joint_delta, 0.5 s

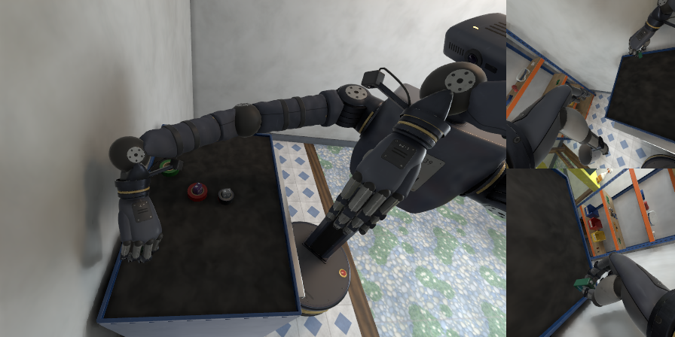R joints 78 37 -58 37 100 -76 -93, 717 -354 84, 34 -6 -94, 17 99 0, 12, tips 15 34 124, 21 60 125, 4 61 125, -13 54 122, -28 56 109. L joints 136 8 -96 100 -82 84 -89, 436 -72 319, 0 0 -100, -100 0 0, 96, tips 15 12 123, 21 -106 124, 4 -106 125, -13 -107 122, -28 -104 102. Torso joints 754. Camera 766 -86 632, -58 -35 -73, -66 74 17

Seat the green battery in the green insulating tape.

R481604475637521529620488t501518494i499488496m500493497r500501500l500500500 L501498501498501501500500
